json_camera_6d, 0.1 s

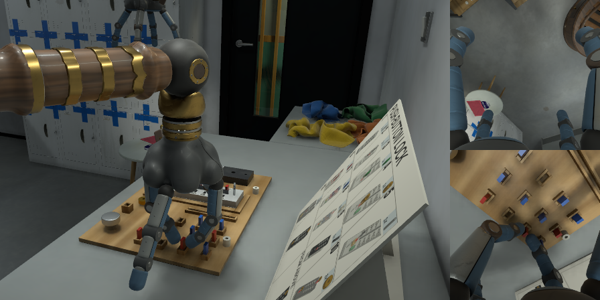R -72 146 647, -3 94 34, 95 14 -29, 10, tips 0 -14 179, 146 0 157, 0 15 179, -146 0 158. L -264 -355 1287, -3 94 35, -7 34 -94, 195, tips 0 110 179, 110 0 179, 0 -110 179, -110 0 179. Camera 402, 3 -94 -34
{"right": {"position": [-0.072, 0.146, 0.647], "rotation": [0.317, -0.317, 0.894, 0.948, 0.139, -0.287], "gripper": 0.010, "thumb": [0.000, -0.014, 0.179], "index": [0.146, 0.000, 0.157], "middle": [0.000, 0.015, 0.179], "ring": [-0.146, 0.000, 0.158]}, "left": {"position": [-0.264, -0.355, 1.287], "rotation": [0.997, 0.053, -0.053, -0.068, 0.343, -0.937], "gripper": 0.195, "thumb": [0.000, 0.110, 0.179], "index": [0.110, 0.000, 0.179], "middle": [0.000, -0.110, 0.179], "ring": [-0.110, 0.000, 0.179]}}

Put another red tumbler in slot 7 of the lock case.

{"right": {"position": [-0.071, 0.146, 0.647], "rotation": [0.317, -0.316, 0.894, 0.948, 0.138, -0.288], "gripper": 0.004, "thumb": [0.000, -0.010, 0.179], "index": [0.146, 0.000, 0.158], "middle": [0.000, 0.012, 0.179], "ring": [-0.146, 0.000, 0.157]}, "left": {"position": [-0.264, -0.355, 1.287], "rotation": [0.997, 0.053, -0.053, -0.068, 0.342, -0.937], "gripper": 0.195, "thumb": [0.000, 0.110, 0.179], "index": [0.110, 0.000, 0.179], "middle": [0.000, -0.110, 0.179], "ring": [-0.110, 0.000, 0.179]}}
